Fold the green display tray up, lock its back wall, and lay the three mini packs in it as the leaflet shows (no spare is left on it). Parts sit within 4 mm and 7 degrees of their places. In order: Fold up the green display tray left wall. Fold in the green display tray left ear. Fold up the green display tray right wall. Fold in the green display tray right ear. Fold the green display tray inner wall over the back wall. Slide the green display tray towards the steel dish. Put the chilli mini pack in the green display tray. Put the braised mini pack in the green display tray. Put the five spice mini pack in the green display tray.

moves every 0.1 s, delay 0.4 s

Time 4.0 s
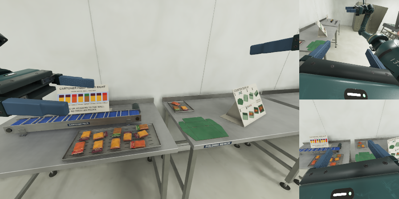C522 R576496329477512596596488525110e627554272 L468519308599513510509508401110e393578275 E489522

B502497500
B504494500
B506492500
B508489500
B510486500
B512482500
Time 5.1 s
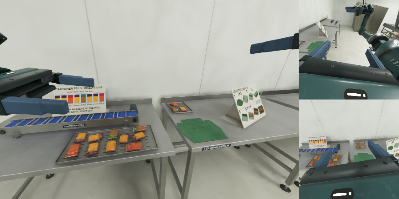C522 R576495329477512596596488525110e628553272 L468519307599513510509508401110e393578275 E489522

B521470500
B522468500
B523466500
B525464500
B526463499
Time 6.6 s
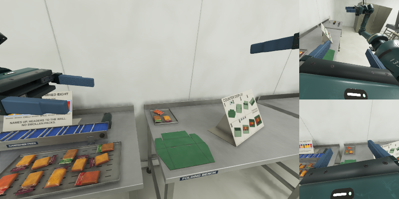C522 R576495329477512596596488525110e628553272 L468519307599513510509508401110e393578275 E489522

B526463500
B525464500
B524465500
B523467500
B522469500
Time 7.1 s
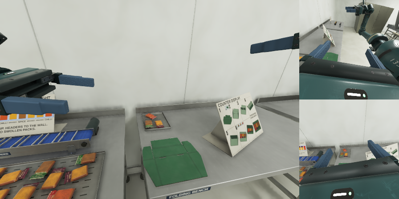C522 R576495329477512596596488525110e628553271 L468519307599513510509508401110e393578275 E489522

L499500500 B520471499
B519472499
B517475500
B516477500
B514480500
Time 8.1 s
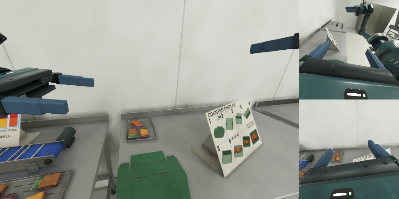C522 R576495329477512596596488525110e628553271 L467519307599513510509508401110e393578275 E489522

B502496500
hold
hold
hold
hold
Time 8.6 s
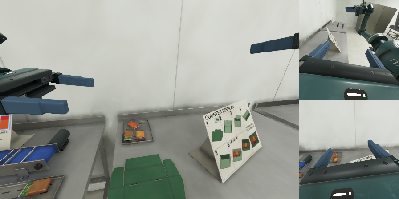C522 R576495329477512596596488525110e628553271 L467519307599513510509508401110e393578275 E489522

E500501
E502514
E505542
E508574
E510597
E510599
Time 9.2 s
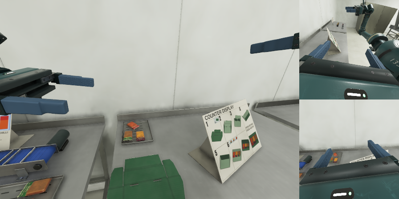C522 R576495329477512596596488525110e628553271 L467519307599513510509508401110e393578275 E489522

E508580
hold
hold
hold
hold
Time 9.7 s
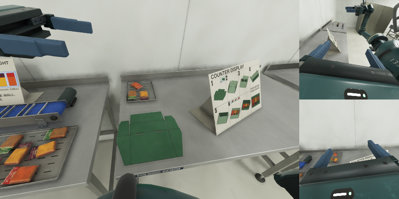C543 R580488328480512597597488521110e629546269 L470512311599513506505508400110e395571281 E491542

hold
hold
hold
R494519515495499499460 L500515504494495505460
R487539529490498498460 L500530507489490510460
R483549533487498497460 L500537509487487512460
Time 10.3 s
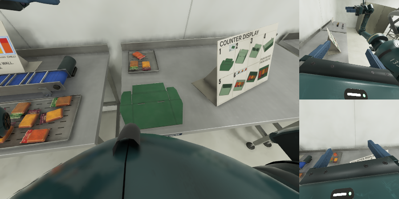C553 R581485329482512598597488520110e630543269 L472508313599513505504508400110e395568284 E492552

R482550529487498496466 L500538509487487511500
R481551524488497496500 L499537509487486511500
R480552521488496496500 L499537509487486511500
R478553517488496496500 L499537509488486511460
R477553514489496496500e493514511 L498537508488485511460
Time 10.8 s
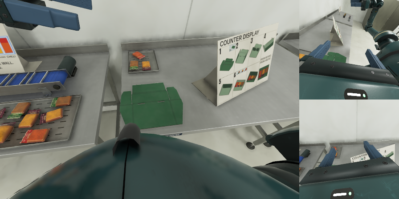C553 R576501340480527594596488524082e629546271 L472521316595528516518494402110e390567279 E492552

R475553510489495496500e491517513 L498537508488484511460
R474554506489495496500e490517513 L498537508489484510460
R474554502489495496500 L498537508490484510460
R473553499489494496500 L498537508490484510460
R472552495489493496500 L497537508490483510460
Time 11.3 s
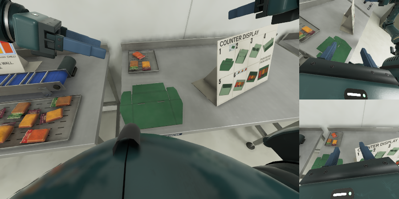C553 R564529351476548584593487533062e627551275 L471541320580551530546478414071e384566273 E492552

R471551491490493496500 L498537507491483509461
R470550487491493496500 L497536507492482509500
R470550484491492496500 L497536507492482509500
R470548481490492496500 L497536507493481509500
R470546477491491497500 L497535507494481509500
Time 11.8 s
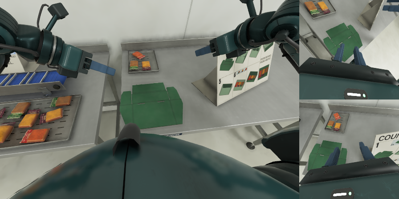C553 R550558351472566570588488546062e621561281 L470561325558571540574475437026e384564273 E492552

R469544473491491497500 L497535506494481509500
R469542470492491497500 L497535506494481508500
R469539467492490498500 L497535506495481508500
R470537464492490499500 L497534506496481509500
R470534461492490499500 L497534506496480509500e519506512
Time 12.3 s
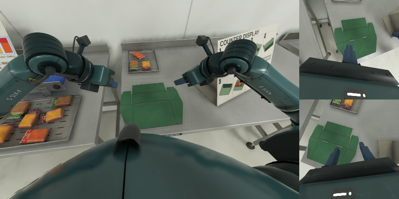C553 R533585341468579553579492560062e614572284 L468580328530584545594483469000e389567278 E492552

R472530462493490499500 L497531505497481508500e514498513
R482518476496494499500 L497519503498488505500e507495509
R494506491 L499506501
L500500500500500500500
hold
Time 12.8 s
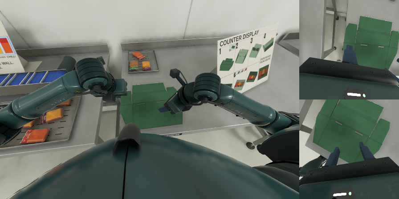C553 R516605322463586534567499574062e605584284 L467600331500590543600497506000e399573284 E492552

R500502501 L500501500
R501516502 L500504499
R502529503499499500500 L499508499
R502527502 L499509499
R501518501 L499509500
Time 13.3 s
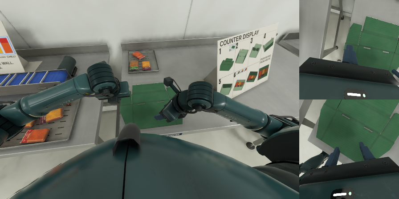C553 R513608318463587531564500577062e602587284 L466603332495590542599500513000e401571286 E492552

R500511500 L499509500
R502507500 L499509499
R509505500 L499509499
R518505501 L499509500
R523505501 L500509500
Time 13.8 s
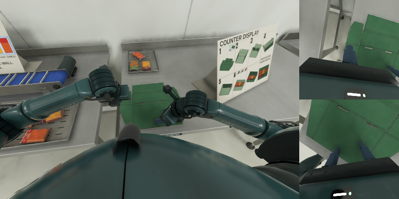C553 R514619319463588530564501577062e604589279 L466607332495591542599500513000e400573285 E492552

R522506500 L500509499
R514507500 L500510499
R505508500 L500509500
L500505500
hold
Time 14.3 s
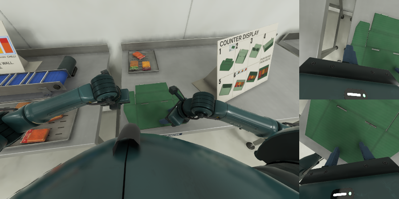C553 R520620319462587532563500578061e610585276 L466612331495591542599500512000e400575283 E492552

hold
hold
R502509500 L501511500
L502521499499499499500
R502510500 L503521500
L505513502500499500500
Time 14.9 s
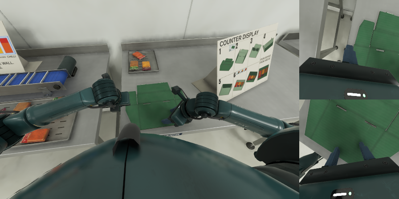C553 R522620320462587532563500578061e612583275 L465614331495590542599500512000e399576282 E492552

L508507502
L511503502
L510498502
L506492501
R501510499498501499500 L506484501
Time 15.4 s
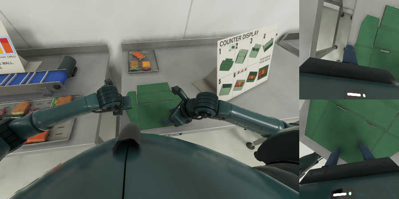C553 R522620320462587532563500578061e612583275 L466621331494591542599500514000e400579281 E492552

L508481501
L501489500
L492502499
L492515499
L498522500
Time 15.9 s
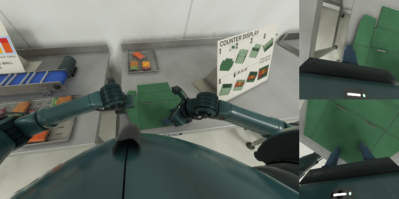C553 R522620320462587532563499577061e612583275 L469618331493591542599501514000e403579283 E492552

L504514502
L508501502
L509493502
L506486502
R501510499 L510481502
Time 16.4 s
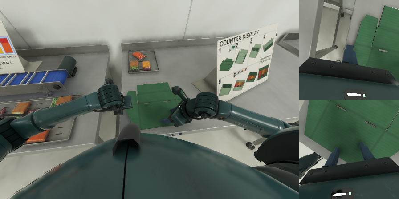C553 R522620320462587532563499577061e612583275 L467621331494591542599500514000e401579281 E492552

L515479502500501499500
L522478504500506497500
L529480504500512496500
L536491500500516495500
L538505496499518495500
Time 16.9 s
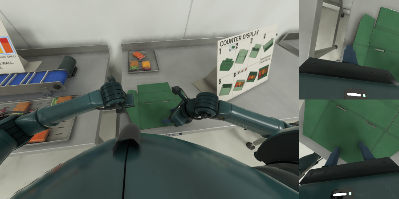C553 R522620320462587532564499577061e612583275 L470617331493591541599501514000e404578284 E492552

L535512499498519495500
L527507508499519494500
L523508511498519495500
L519508510498518495500
L500501498498517496500
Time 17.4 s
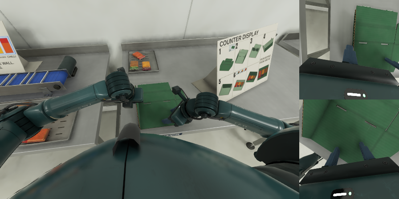C553 R522620320462587532564499577061e612583275 L483610332507591541600495494000e410577289 E492552

L477493488498517497500
L463494495496516500500
L461500511495515503500
L472510528493514504500
L485516535492512503500
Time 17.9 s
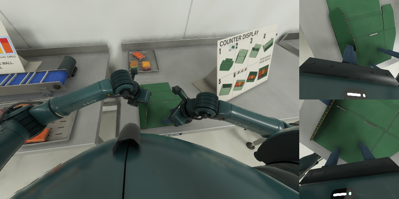C553 R522620320462587532564499577061e612583274 L492613334527591532591486462000e409576289 E492552

L495512524494508502500
L498505509
hold
hold
hold
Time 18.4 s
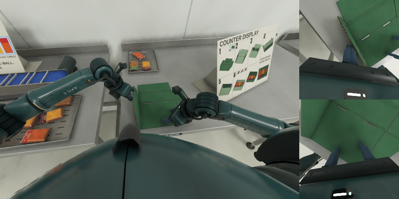C553 R522620320462587532564499577061e612583274 L477615341531594515579483441000e402571288 E492552

hold
hold
L500501501
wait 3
L503509521497505500500
L506517540494510500500
L515511536491512499500
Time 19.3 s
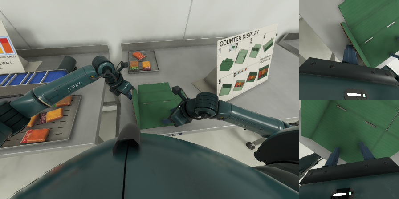C553 R522620320462587532564499577061e612583274 L476616343530595512577483439000e403570289 E492552

L528502518488511499500
L538496503487510500500
L539497495486509503500
L535499486488506507500
L534496476492503509500
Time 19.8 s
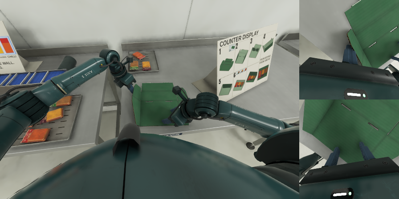C553 R523620320462587533565499576062e612583275 L480618356533594499568475431000e415568297 E492552

L526496467499500508500
L518499461505497506500
L503503460509495502500
L491505461512494498500
L492505462513494494500
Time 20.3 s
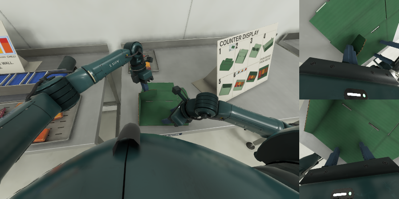C553 R522620320462587533565499576062e612583274 L499615348523595477563467429000e437562304 E492552

L503503461513497491500
L513502464516498492500
R501510499498499499460 L516503469521497494540
R504500500498499499460 L511500481522492496540
R510484501498499499460 L502498496518484498540
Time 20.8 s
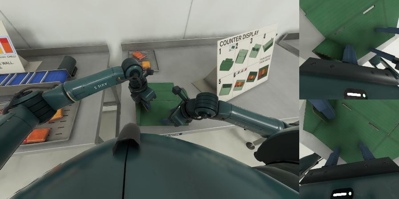C553 R522620320462587533565499576062e612583274 L499616327526597499569481430000e419569298 E492552

R519478509498506500500 L498499504512484499540
R527486520498516499500 L499501503506492500540
R532497527498523499500 L499504501501498500536
R534500530498525498460 L500506501
R534500529498525498460 L500508501
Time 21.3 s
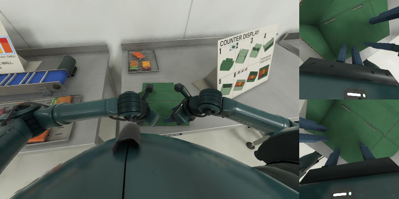C553 R525615320463587531565500576062e613581275 L503616316530588536579498439022e413577291 E492552

R534500529498525498464 L500511500
R535500529498525498500 L499513500
R534500528499524499500 L500513500
R525500520499518499500 L500511500
R512501509499508499500
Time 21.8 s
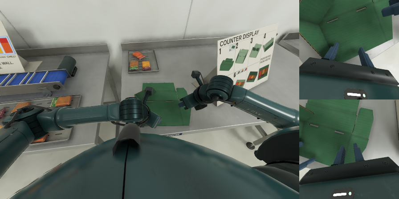C553 R543613334480590540591501542022e617576274 L503619316529587540581500442063e414579290 E492552

hold
R500501501
hold
R505508495500505500500
R513518487500512499500
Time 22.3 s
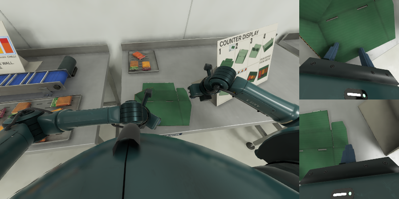C553 R555613344494591542599501514000e617576275 L503621317529587541581500442063e413580289 E492552

R512521487500512499500
R502516496500506500500
R493510501
R490504502
R490501501
R493495501
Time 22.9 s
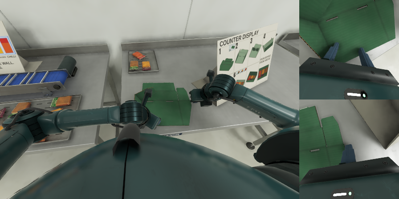C553 R559619340500591542600500501000e618576272 L503621317529587541581500442063e413580289 E492552

R494487501
R491480500
R495486500
R505499500
R509511500
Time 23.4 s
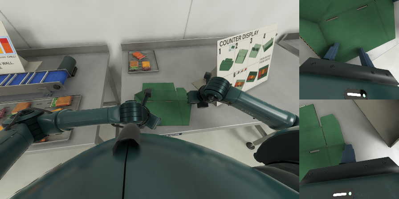C553 R556620340501591542600499500000e616579273 L503621317529587541582500442063e413580289 E492552

R506520501
R499519501
R493507501
R491496501
R493489501
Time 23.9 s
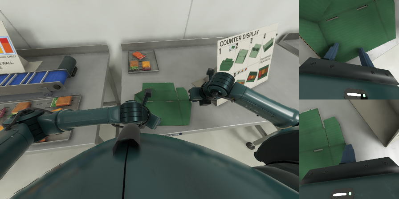C553 R557616340500591542600500500000e617577273 L503621317529587541582500442063e413580289 E492552

R491483500
R487480500
R480479501500496502500
R473479501500491504500
R467487497499486505500
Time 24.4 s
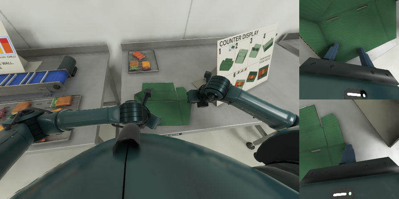C553 R556618340501591542600499500000e616579273 L503621317529587541582500442063e413580289 E492552

R464501491498482505500
R465511491497481505500
R471508501498481506500
R475508506497481505500
R476510508497482504500
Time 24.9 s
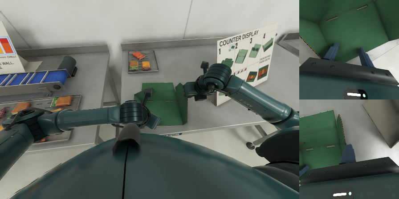C553 R547607341494590543599502510000e611580280 L503621317529587541582500443063e413580289 E492552

R491505502497483504500
R516495493498483504500
R533493495497483501500
R539497510496484497500
R529506527494485496500
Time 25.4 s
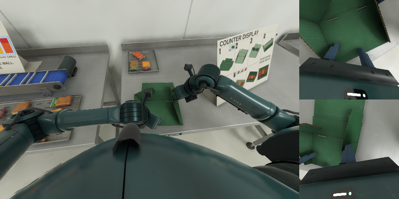C553 R532612340474591532590511543000e607583284 L503621317529587541582500443063e413580289 E492552

R514515538493487496500
R504515531494490497500
R500508514
hold
hold
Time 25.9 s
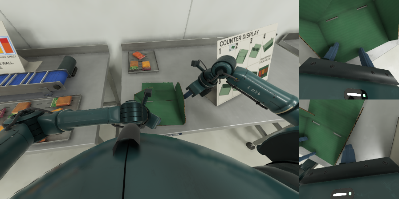C553 R545611343467593516573514566000e615574281 L503621317529587541582500443063e413580289 E492552

hold
hold
R501501502
hold
R500501502
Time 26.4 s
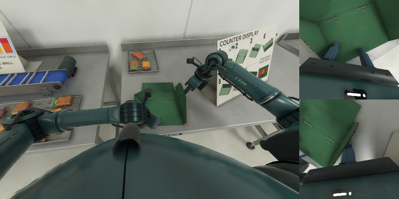C553 R546615351468594509568516572000e609576288 L503621317529587541582500443063e413580289 E492552

hold
hold
R499503504499499499500
R495510522496494499500
R489516538492490499500
R477511530489488499500
